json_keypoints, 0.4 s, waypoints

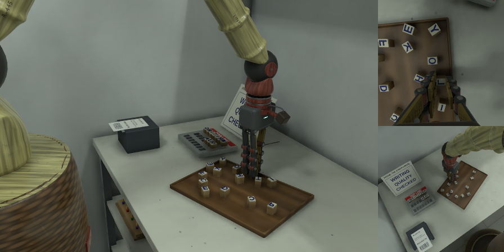R 619 225 39, -1 0 -100, 82 58 -1, 19. Base. Camera 330 -682 531, 11 92 -37, 99 -13 0
{"arm": {"points": [619.7, 225.3, 159.4, 602.8, 213.9, 39.5, 634.7, 236.5, 39.2]}, "base": [0.0, 0.0, 0.000]}

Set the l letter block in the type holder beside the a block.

{"arm": {"points": [617.4, 231.5, 193.6, 604.5, 223.0, 73.7, 628.4, 239.9, 73.5]}, "base": [0.1, 0.1, 0.000]}
